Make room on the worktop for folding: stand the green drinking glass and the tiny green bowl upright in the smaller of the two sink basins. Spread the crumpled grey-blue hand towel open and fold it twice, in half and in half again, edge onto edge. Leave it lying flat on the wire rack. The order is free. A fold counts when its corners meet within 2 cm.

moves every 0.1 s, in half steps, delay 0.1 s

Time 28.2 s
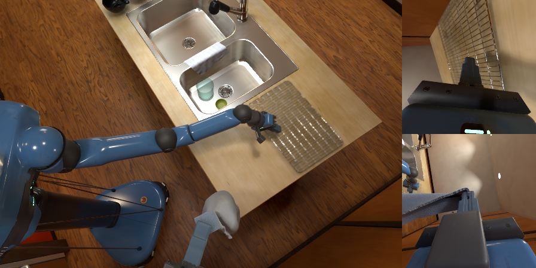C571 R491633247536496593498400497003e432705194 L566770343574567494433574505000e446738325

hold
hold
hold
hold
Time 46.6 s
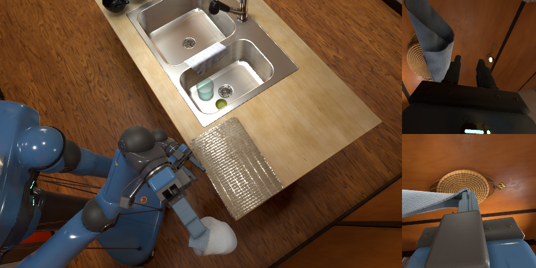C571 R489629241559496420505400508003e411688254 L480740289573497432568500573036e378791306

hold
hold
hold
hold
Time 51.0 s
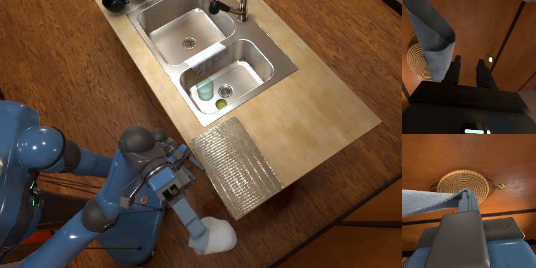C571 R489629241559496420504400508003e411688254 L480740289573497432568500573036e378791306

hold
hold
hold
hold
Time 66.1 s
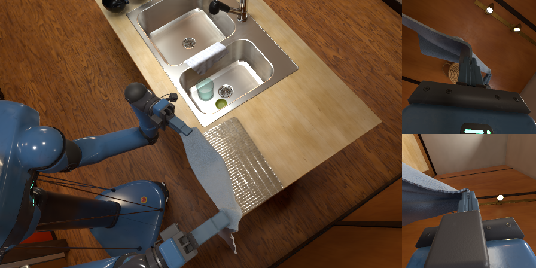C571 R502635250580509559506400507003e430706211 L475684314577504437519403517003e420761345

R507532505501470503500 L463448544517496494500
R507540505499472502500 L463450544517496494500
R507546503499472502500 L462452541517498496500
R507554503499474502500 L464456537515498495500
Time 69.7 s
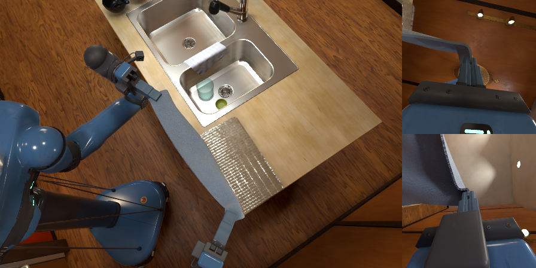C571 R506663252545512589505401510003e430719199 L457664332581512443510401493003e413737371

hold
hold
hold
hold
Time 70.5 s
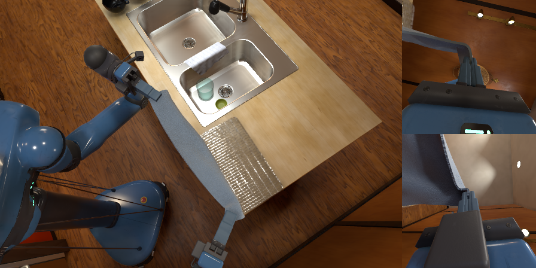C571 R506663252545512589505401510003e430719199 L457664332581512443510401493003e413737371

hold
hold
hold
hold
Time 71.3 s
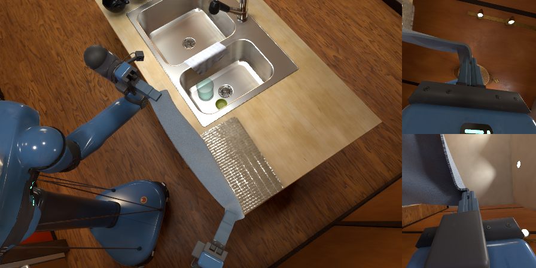C571 R506663252545512589505401510003e430719199 L457664332581512443510401493003e413737371

hold
hold
hold
hold
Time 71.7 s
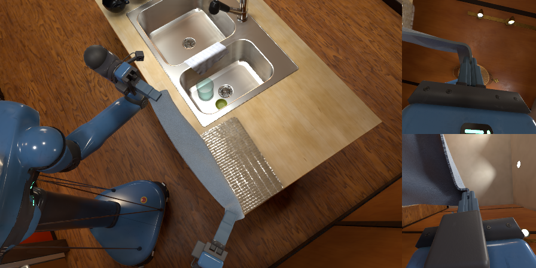C571 R506663252545512589505401510003e430719199 L457664332581512443510401493003e413737371

hold
hold
hold
hold
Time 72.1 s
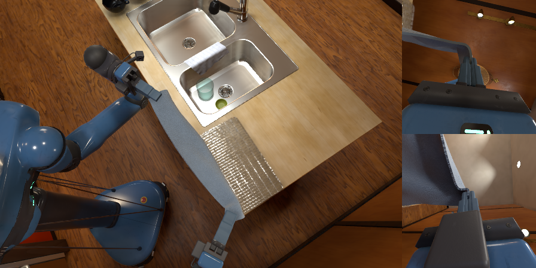C571 R506663252545512589505401510003e430719199 L457664332581512443510401493003e413737371

R501500498
R501502498 L500502500
R500508500 L502508501
R502514501500498500500 L504516501
R503522499 L507524505
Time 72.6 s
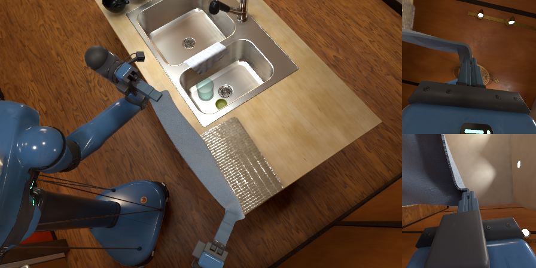C571 R506664252545512589505401510003e430720199 L458666333582512443510401493003e413739370

R506530496500498500500 L510534506
R506538496500496500500 L513542505
R505542498 L512548507
R507546498500498500500 L512550507
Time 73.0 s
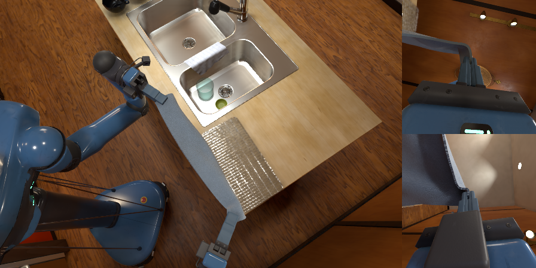C571 R507673251543512590505401510003e428725198 L460675334581512443510401493003e411748365

R507544498498496499500 L514548508
R505540498 L512544507
R505532498499498502500 L509538506
R503524497 L507526505
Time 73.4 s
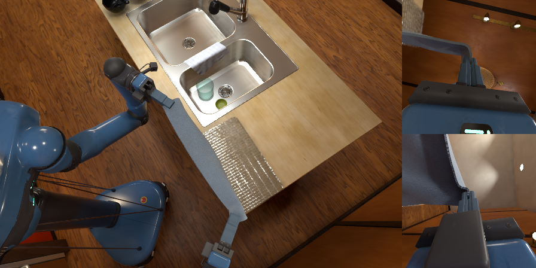C571 R509682251541512591505401511003e427730198 L463686336582512443510401493003e408757359

R501516498500498500500 L505518504
R500508500 L502510501
R500504500 L500504500
hold
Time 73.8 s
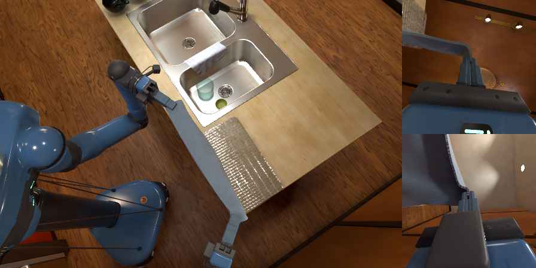C571 R509684251540512591505401511003e427731197 L464688336581512443510401493003e408760358

hold
hold
hold
hold
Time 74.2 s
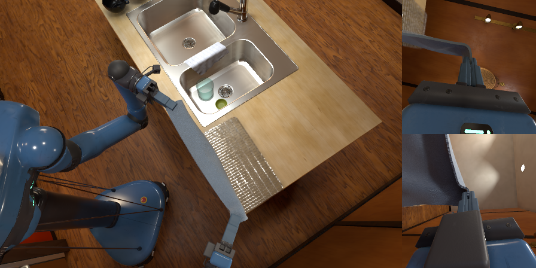C571 R509684251540512591505401511003e427731197 L464688336581512443510401493003e408760358

L498498499
hold
hold
hold
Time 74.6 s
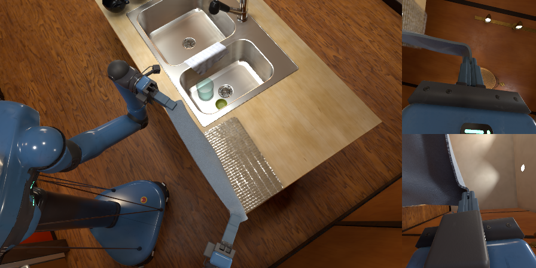C571 R509684251540512591505401511003e427731197 L464688336582512443510401493003e408760358

hold
hold
hold
hold
hold
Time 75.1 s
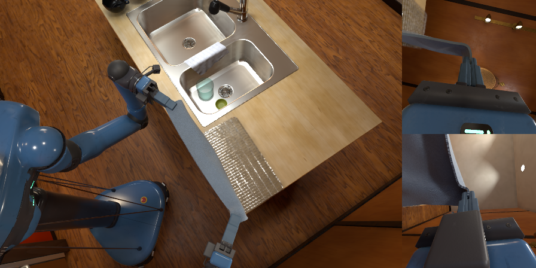C571 R509684251540512591505401511003e427731197 L464688336582512443510401493003e408760358

hold
hold
hold
hold
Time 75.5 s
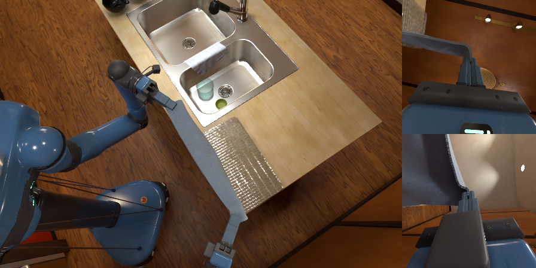C571 R509684251540512591505401511003e427731197 L464688336582512443510401493003e408760358

hold
R506506502 L504506506
R510512506 L509514510
R513516510 L515518512
R516520513 L518520514
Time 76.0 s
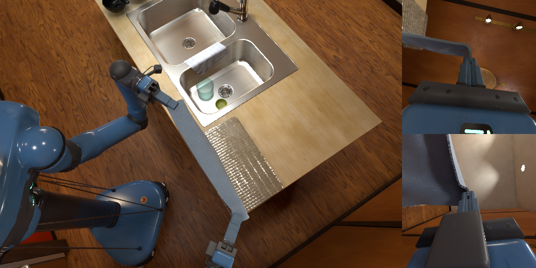C571 R511687252540512591505401511003e427731198 L466691338581512443510401493003e407761356

R518522514 L519524516
R520524514 L521528519
R524528516500502500500 L524534522
R528534517 L527536524
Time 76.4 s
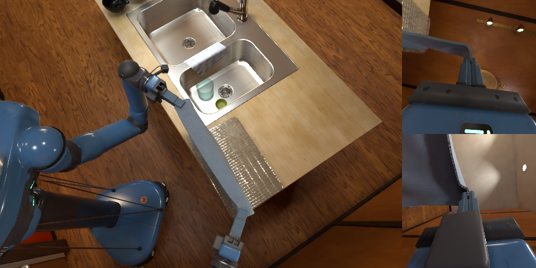C571 R516693256540512591505401511003e427731200 L471697342581512443510401493003e406765353

R532538521500504500500 L530542527
R534542524 L534546528
R537544525498506499500 L540550529
R540546524498508499500 L544552530
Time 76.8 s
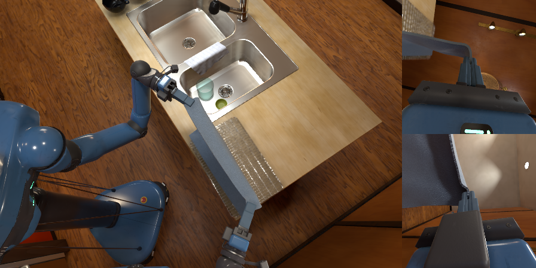C571 R524702261542512590505401511003e427729203 L479708348581512443510401493003e405769349

R542548525500512500500 L544554530
R542550525500516500500 L545554528
R542550525500518500500 L545552528
R542548525500520500500 L543552528
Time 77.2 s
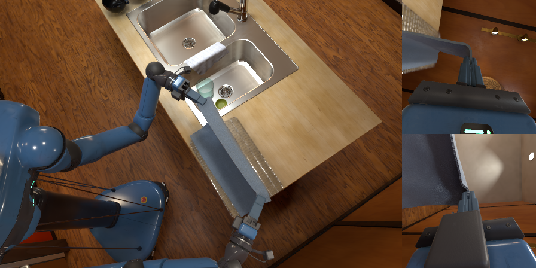C571 R534714267551512585506401510003e427728208 L490720354581512443510401493003e405770346

R541544522500526500500 L541550527
R536542523500528500500 L540548524
R533540520500528500500 L536542523
R529534518500530500500 L531536521
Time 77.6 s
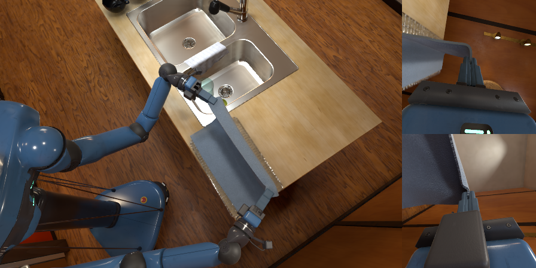C571 R542723272567512573508401509003e426730214 L499731360581512443510401493003e407770345

R526530515500530500500 L527532519
R523526513500528500500 L524528516
R519522512500524500500 L520524514
R518520509500524500500 L517522511
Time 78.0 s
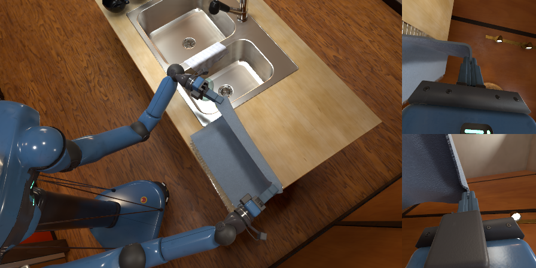C571 R548730275580512558510401507003e424731220 L505738364581512443510401493003e408768346

R516516508500522500500 L513518510
R513514505500518500500 L512514509
R507506503500512500500 L507508505
hold
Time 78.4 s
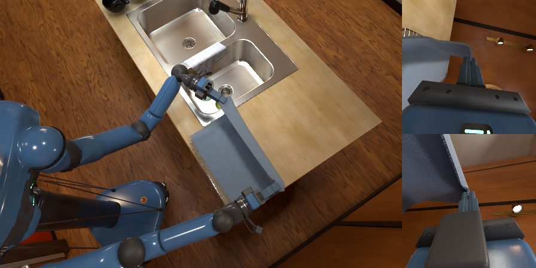C571 R550733277587512548510401505003e423729224 L508741365581512443510401493003e409768346

hold
hold
hold
R500500500
hold
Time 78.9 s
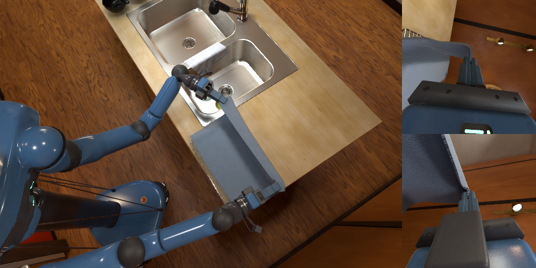C571 R550733277587512547511401505003e423729224 L508741365582512443510401493003e409768346

hold
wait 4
R497502497498500499500 L496502500
R484512487497492503500 L477510489501500503500
R466524476495484507500 L456518476502500505500
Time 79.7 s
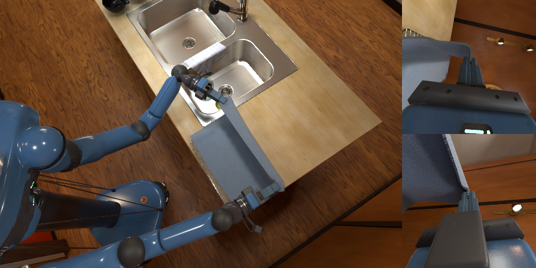C571 R550734277587513548511401506003e423730224 L507742365581513443510401493003e409768346

R459532469493482506500 L448524469504500506500
R460536471494480504500 L448528469505500504500
R463538475494480504500 L453532473505500504500
R466540478493482506500 L456534476504502506500
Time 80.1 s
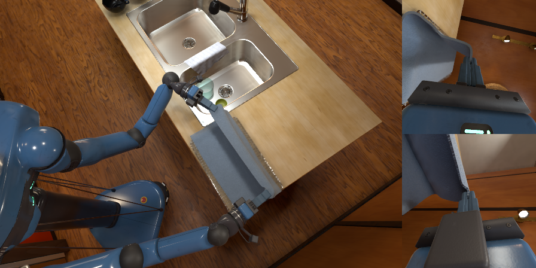C571 R541741271579519559514402513003e419743218 L496748358581517444514401490003e402775341

R468542477495484507500 L458536477504502506500
R468544479495482507500 L461536478504500506500
R471544480494482504500 L463536479504500506500
R473546481494484504500 L465534480
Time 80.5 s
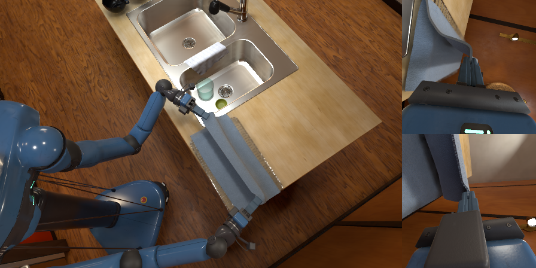C571 R533752266568525569516403519003e416751211 L486757353580523445519403487003e393782333

R475546482495486507500 L468536483503502503500
R476546484495484507500 L470538484504502506500
R480546486494484504500 L474536485504500506500
R482544486494486504500 L477534487
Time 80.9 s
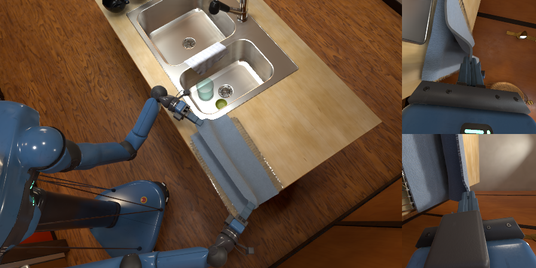C571 R528762262559530575517405525003e415753207 L480765349579527445522404484003e387786327

R483542489496488505500 L479534487503500503500
R485540490497488503500 L480534490502500505500
R487540490495488502500 L482532491502500505500
R488538491494488504500 L484532492503500503500
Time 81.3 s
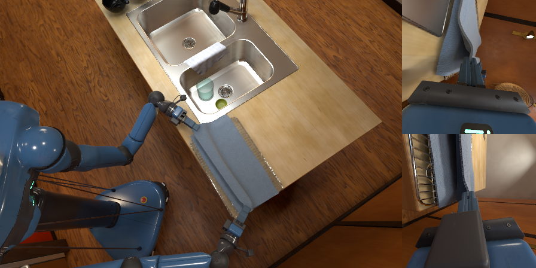C571 R525771260550534580517406529003e416752205 L475773347579530446525405483003e383788322

R488538491496490505500 L486530492503500503500
R490534494497490503500 L488526493
R495518496 L493516497501500503500
R499504497
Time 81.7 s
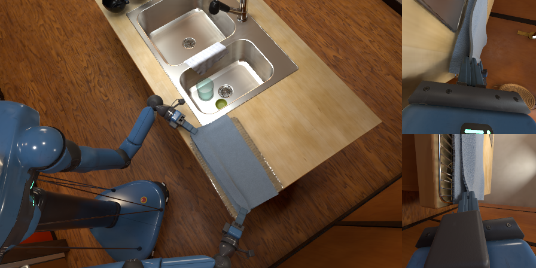C571 R523778259544537582517407532003e418749204 L473778345578532446526405482003e380789319

R498502499499500502500
hold
hold
hold
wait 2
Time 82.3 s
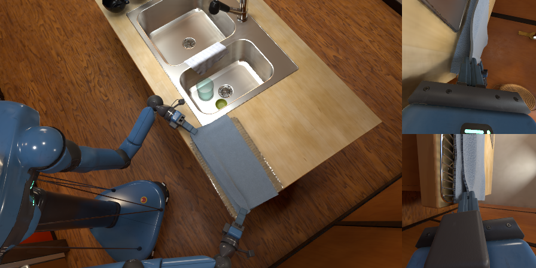C571 R523778258544537582518407533003e418749204 L473778345578532446527405482003e380789319

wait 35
R506468502503500497500 L501484503499502497500
R510436506509500493500 L505466504498502495500
R518414514512506492500 L510456506496500494500
R527404519514512492500 L512452509494500493500
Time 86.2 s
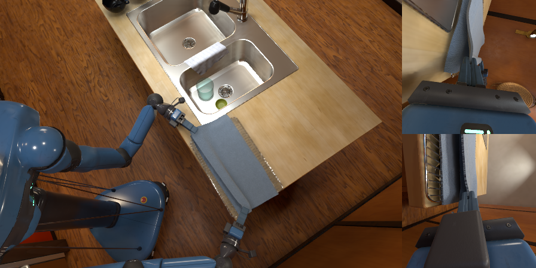C571 R525766260546530583514405527003e418749204 L474772346579529445524404484003e382788322

R537402525514514492500 L513452510496500494500
R544406530514514492500 L515454510496500494500
R553418536512514492500 L518454514497500492500
R558430538512516492500 L520454514495500491500
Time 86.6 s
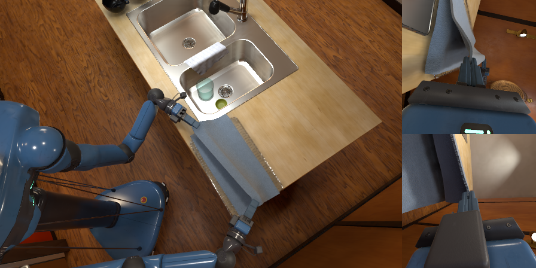C571 R535746267556520581511402516003e423738209 L478762348580523444519403487003e387786327

R559442536510528491500 L522460515494500493500
R557458531510542491500 L522466515496500494500
R548480525507546494500 L517474511
R538498519501544496500 L512482509
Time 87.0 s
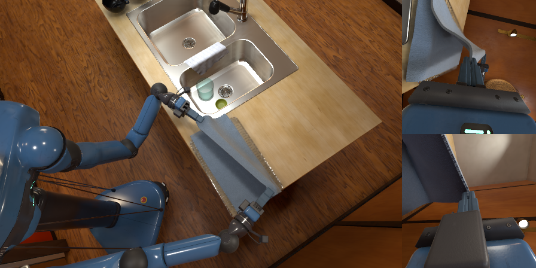C571 R547737275575511565509401507003e425730218 L483754351580518443515402490003e391784331

R524514510501540498500 L506490507
R514526501500536500500 L500498504
R508526497500528500500
R503518497501520498500
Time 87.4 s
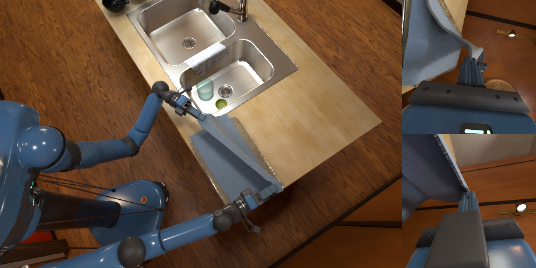C571 R550742276589511544510401505003e422732225 L485753352580518443515402490003e392783332

R502518494500516500500
R502516494500514500500
hold
hold
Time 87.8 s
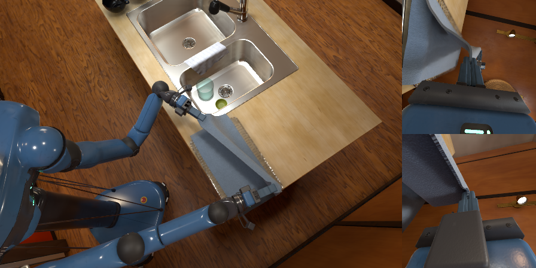C571 R550744277592510537510401504003e421733227 L484753352581518443515402490003e392783332

hold
hold
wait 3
R500502489499496502500
R494502487497490503500 L496502500
